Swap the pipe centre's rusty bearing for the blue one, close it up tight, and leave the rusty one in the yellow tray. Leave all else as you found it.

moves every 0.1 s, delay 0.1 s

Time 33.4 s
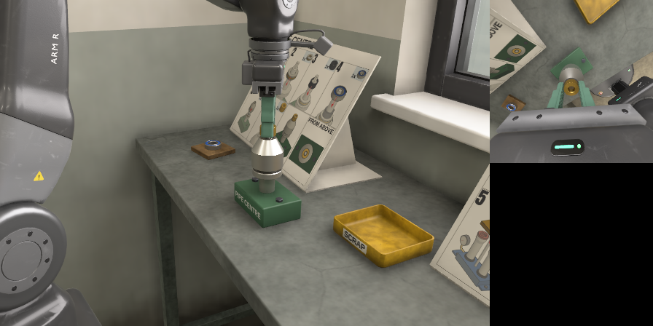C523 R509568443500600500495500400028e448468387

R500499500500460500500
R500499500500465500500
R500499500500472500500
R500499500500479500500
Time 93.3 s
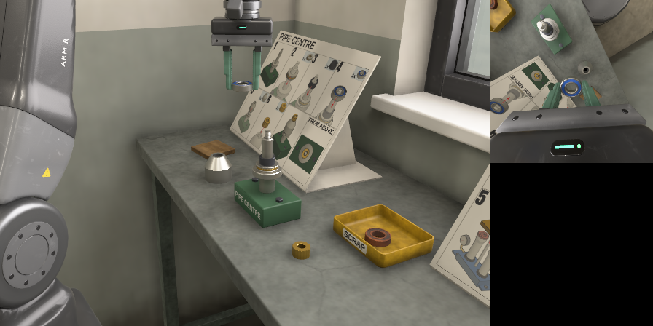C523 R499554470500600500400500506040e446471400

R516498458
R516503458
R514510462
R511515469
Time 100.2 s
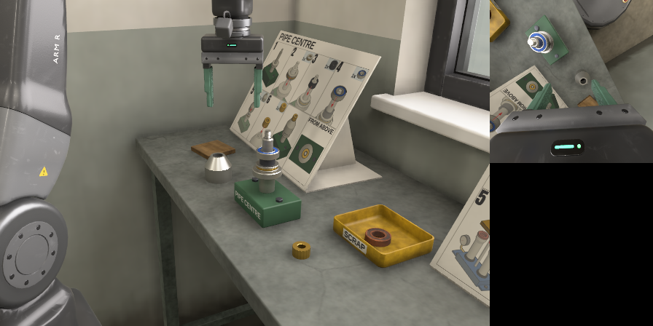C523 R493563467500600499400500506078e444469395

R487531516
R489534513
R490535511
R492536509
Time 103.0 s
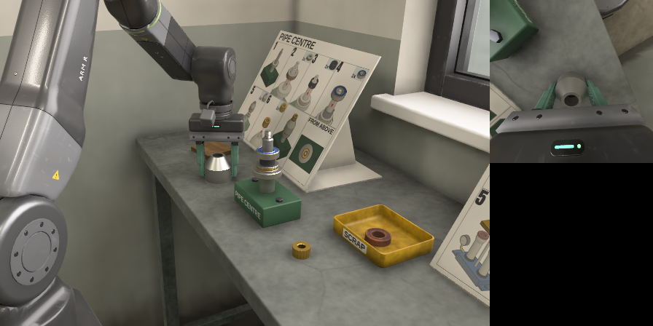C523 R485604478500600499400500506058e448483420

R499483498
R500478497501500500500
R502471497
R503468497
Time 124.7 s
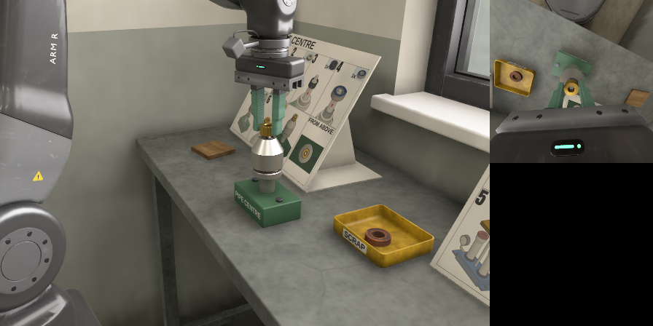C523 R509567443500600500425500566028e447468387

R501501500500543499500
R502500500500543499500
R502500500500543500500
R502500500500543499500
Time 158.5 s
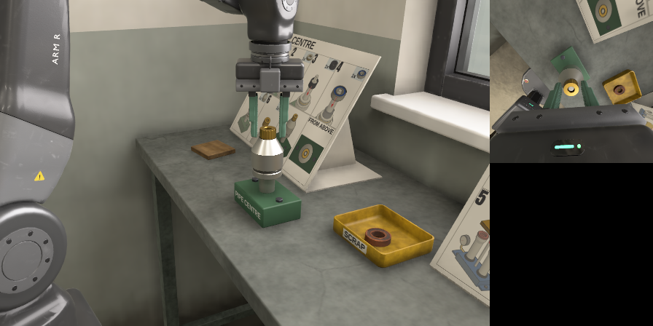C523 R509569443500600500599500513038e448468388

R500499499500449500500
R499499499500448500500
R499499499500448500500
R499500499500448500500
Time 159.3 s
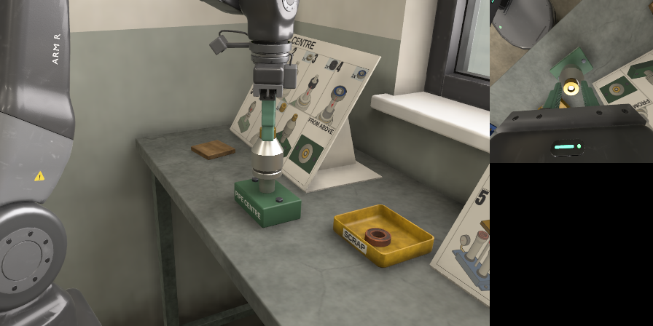C523 R509569443500600500501500600038e448468388

R499500500500456500500
R499499500500464500500
R500499499500472500500
R500499498500479500500
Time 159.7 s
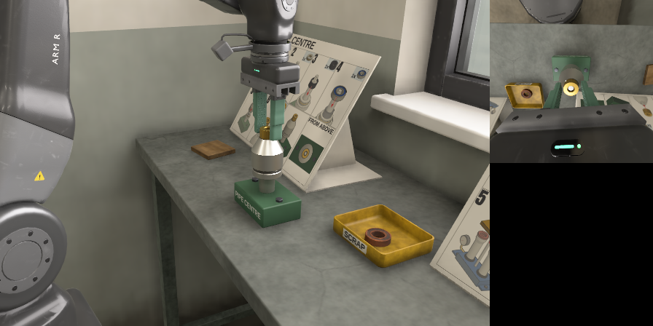C523 R509568443500600500440500580038e448468388

R500500499500486500500
R499500500500491500500
R499500500500495500500
hold
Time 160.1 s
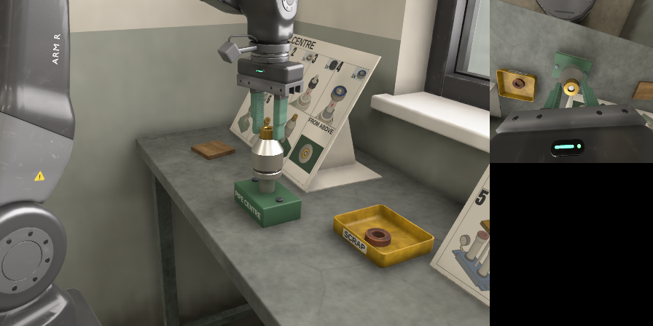C523 R509569443500600500429500570038e448468388

hold
R500500499500500500462
hold
R500499499
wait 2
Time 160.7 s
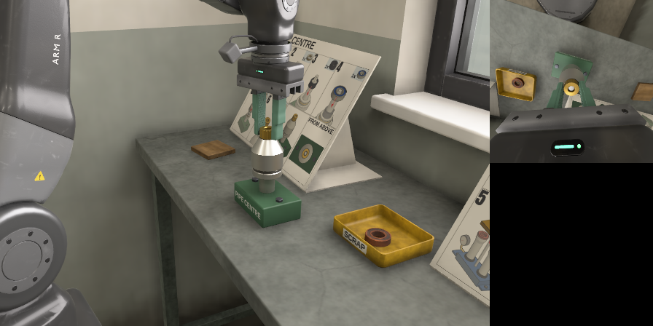C523 R509569443500600500428500570028e448468388

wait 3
R500499499500503500500
R500499499500507500500
R500499499500512500500
R500499499500518500500
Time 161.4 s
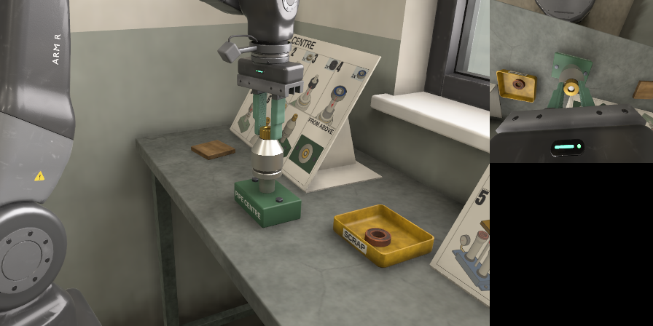C523 R509569443500600500433500575027e448468388

R500499499500525500500
R500499499500530500500
R500499499500534500500
R500499499500537500500
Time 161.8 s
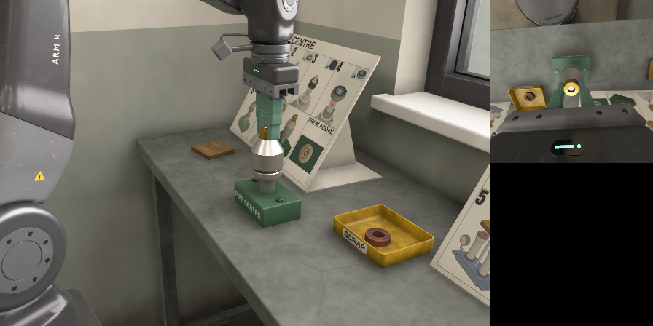C523 R509569443500600500460500592027e448468388

R499499499500538499500
R499499499500538499500
R499499499500537500500
R499498499500537500500
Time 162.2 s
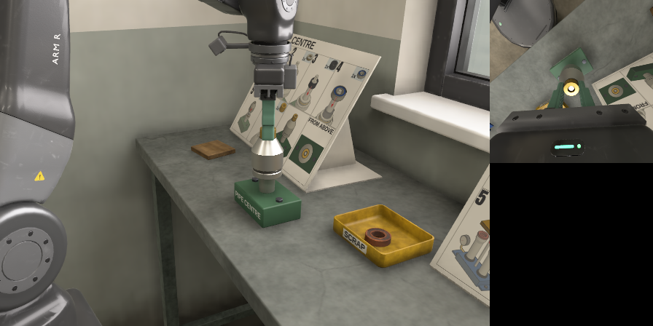C523 R509569443500600500514500599027e448468388

R499498499500536500500
R499498499500533500500
R499498499500527500500
R500498499500522500500
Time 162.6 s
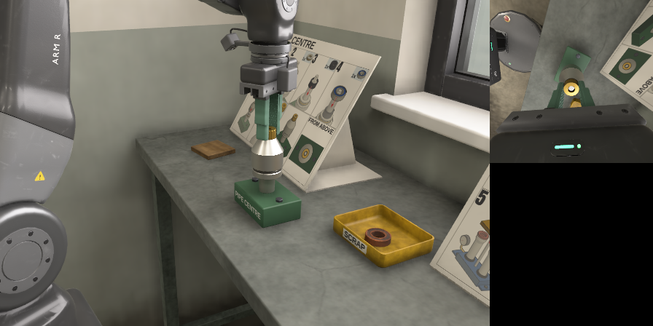C523 R509569443500600500562500579027e448468388

R500498500500515500500
R500498500500510500500
hold
hold
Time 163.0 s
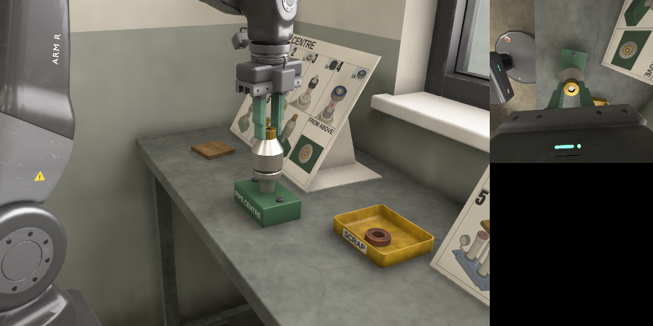C523 R509569443500600500578500562027e448468388

hold
R500498500500504500500
R500498500500507500500
R500498500500508500500
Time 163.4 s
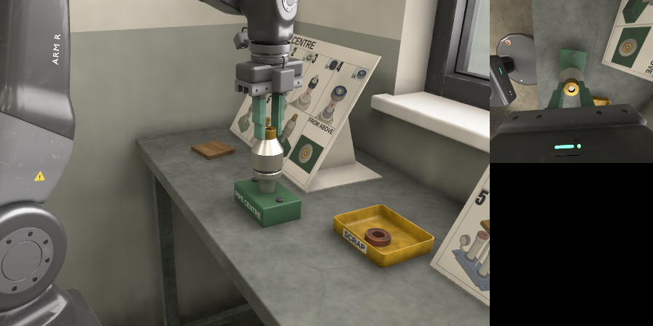C523 R509569443500600500581500559027e448468388

R500498500500508500500
R500498500500508500500
R500498500500507500500
R499499500500506500500
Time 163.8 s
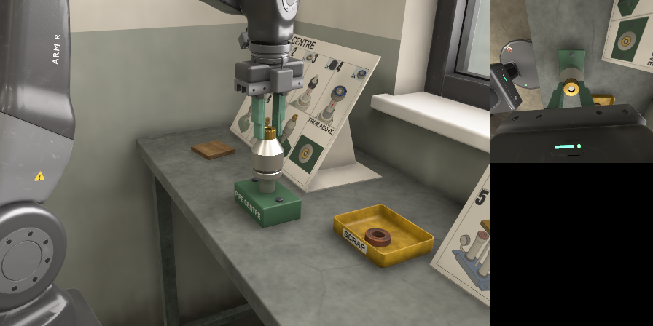C523 R509569443500600500586501551027e448468388

hold
R500499500501503500500
hold
hold
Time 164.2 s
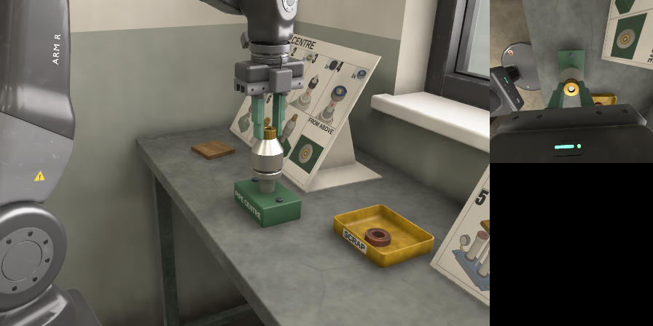C523 R509569443499600500588500548027e448468388

R500499500500505499500
R500499500500508499500
R500499500500509500500
R500499500500509500500
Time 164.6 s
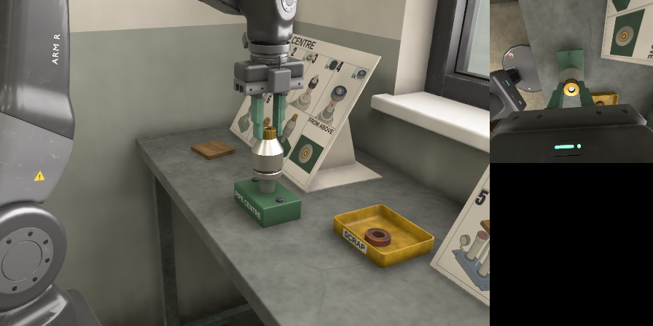C523 R509569443500600500591500542028e448468388

R500499500500509500500
R500499500500508500500
R500499499500506500500
R500499499500504500500
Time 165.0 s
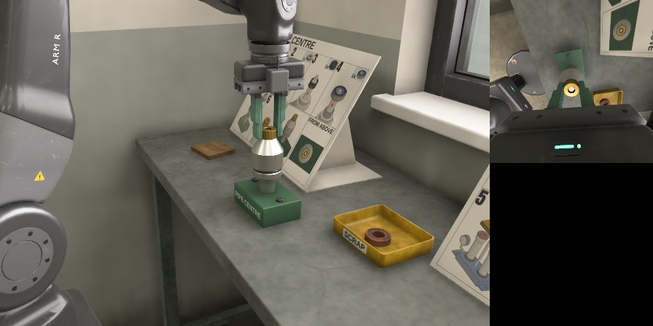C523 R509569443500600500594500533028e448468388

R500499499500503500500
hold
hold
R500499499500501500522
hold
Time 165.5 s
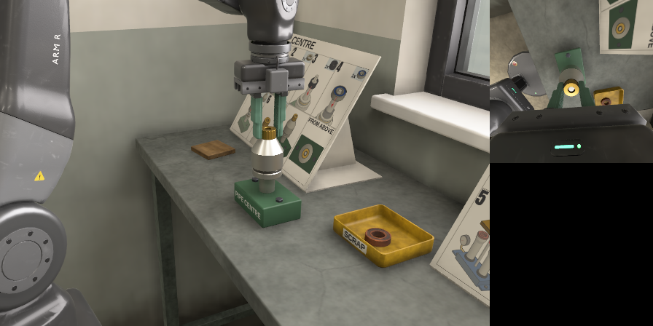C523 R509569443500600500595500531028e448468388

hold
hold
hold
hold
R499498499500500500540
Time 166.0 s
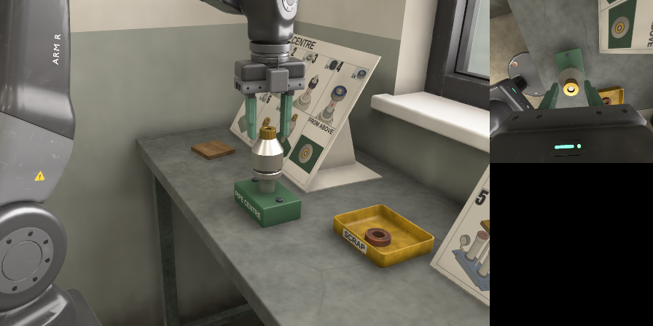C523 R509569443500600500595500530050e448468388

R499491499500500500540
R499482499500500500539
R498473497
R497467494
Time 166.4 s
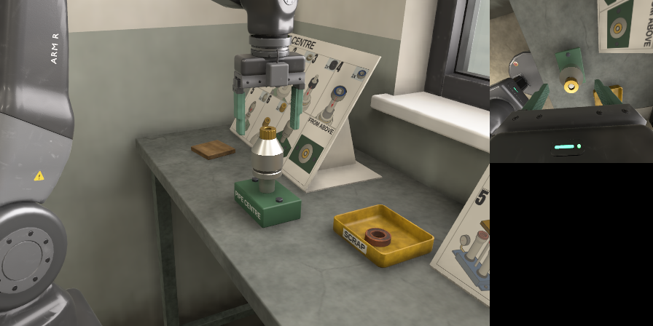C523 R509565443500600500595500530090e447467387

R494465489
R492467485
R490470481
R489473478
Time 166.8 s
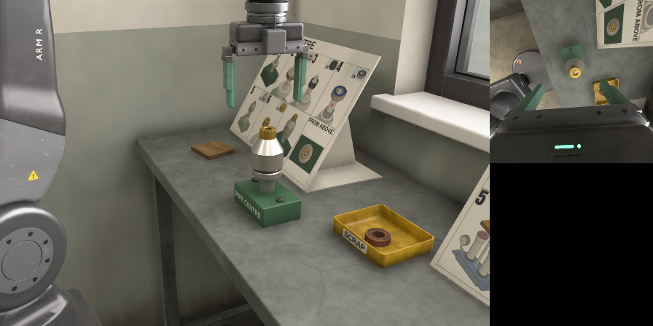C523 R507551439500600500595500530110e442465380

R486478473
R485483471
R488489475500500500500
R492494484
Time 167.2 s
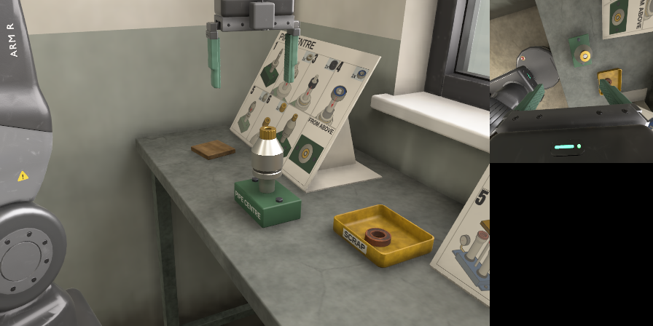C523 R501542429500600500595500530110e434463369

R496498491
R498499496
R499499498
hold
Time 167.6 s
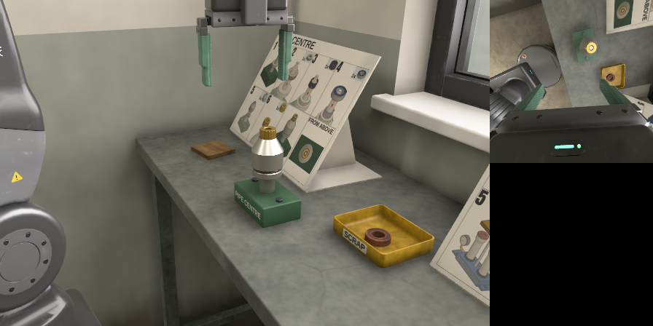C523 R499540424500600500595500530110e431462365

hold
hold
hold
hold
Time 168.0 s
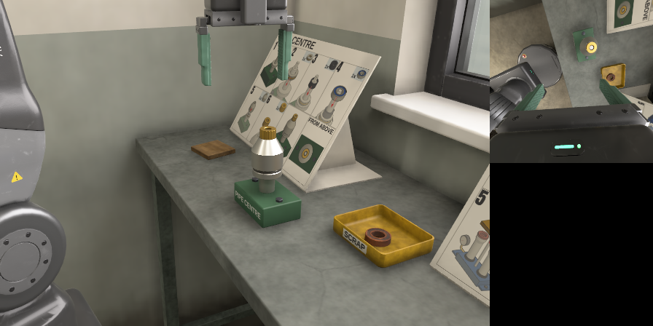C523 R499540424500600500595500530110e431462364

R500500500
hold
hold
hold
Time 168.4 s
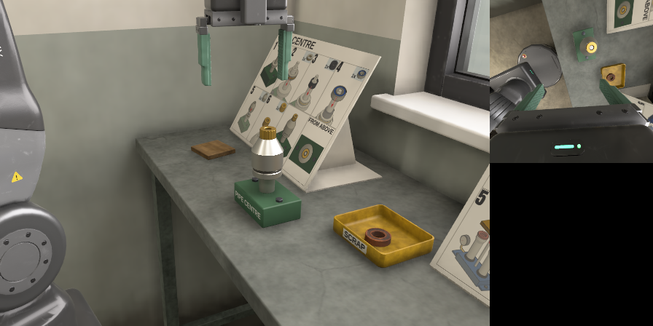C523 R499540424500600500595500530110e431462365

done
